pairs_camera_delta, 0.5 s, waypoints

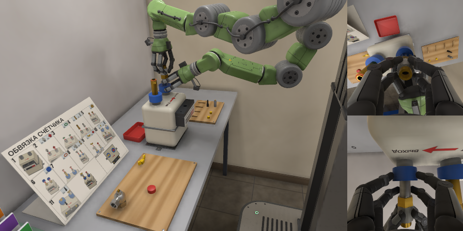R -31 -149 1176, -79 33 52, -36 45 -82, 43, tips 18 -30 145, 18 29 145, -18 17 145, -18 -18 144. L -45 -206 1150, 7 88 47, 61 -41 67, 8, tips 19 12 145, 18 -12 146, -18 -13 145, -18 13 145. Base. Camera 1370, -7 -88 -46

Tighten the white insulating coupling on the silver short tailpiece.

R: position x=-2 y=+0 z=+2 rotation rx=+0.4 ry=-0.2 rz=+0.3 grip=-15 thumb thumb_x=+0 thumb_y=+32 thumb_z=-13 index index_x=+1 index_y=-46 index_z=-23 middle middle_x=+1 middle_y=-39 middle_z=-24 ring ring_x=+1 ring_y=+35 ring_z=-20 | L: position x=+1 y=+0 z=+0 rotation rx=+2.0 ry=+26.5 rz=+13.9 grip=+11 thumb thumb_x=-1 thumb_y=+9 thumb_z=+1 index index_x=+0 index_y=-9 index_z=+1 middle middle_x=+0 middle_y=-8 middle_z=+1 ring ring_x=+0 ring_y=+8 ring_z=+1 | base forward=+0 left=+0 turn_left=+0.0
